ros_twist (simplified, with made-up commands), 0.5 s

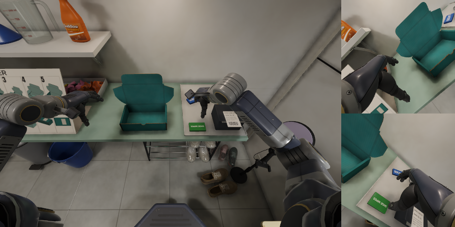R 528 -133 123, 5 1 -100, 99 11 5, 77, tips 15 1 124, 24 92 125, 6 93 125, -10 40 66, -22 39 60. L 488 322 145, 23 -5 -97, -95 20 -24, 96, tips 15 13 123, 23 -106 124, 6 -106 125, -10 -40 66, -21 -39 60. Base. Head 0 49. Camera 111 1 559, 66 0 -75, 0 -100 0

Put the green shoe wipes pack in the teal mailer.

right_twist: {linear: {x: -0.053, y: 0.006, z: -0.020}, angular: {x: -0.01, y: 0.02, z: -0.18}}
right_gripper: {position: 0.069}
right_thumb: {thumb_x: 0.001, thumb_y: 0.004, thumb_z: 0.001}
right_index: {index_x: 0.000, index_y: -0.010, index_z: -0.001}
right_middle: {middle_x: 0.000, middle_y: -0.006, middle_z: 0.000}
right_ring: {ring_x: 0.000, ring_y: 0.001, ring_z: -0.003}
right_little: {little_x: -0.001, little_y: 0.000, little_z: -0.001}
left_twist: {linear: {x: 0.000, y: 0.000, z: 0.000}, angular: {x: 0.00, y: 0.00, z: 0.00}}
left_gripper: {position: 0.096}
left_thumb: {thumb_x: 0.000, thumb_y: 0.000, thumb_z: 0.000}
left_index: {index_x: 0.000, index_y: 0.000, index_z: 0.000}
left_middle: {middle_x: 0.000, middle_y: 0.000, middle_z: 0.000}
left_ring: {ring_x: 0.000, ring_y: 0.000, ring_z: 0.000}
left_little: {little_x: 0.000, little_y: 0.000, little_z: 0.000}
cmd_vel: {linear: {x: 0.000, y: 0.000}, angular: {z: 0.000}}
head: {pan: 0.00, tilt: 0.00}
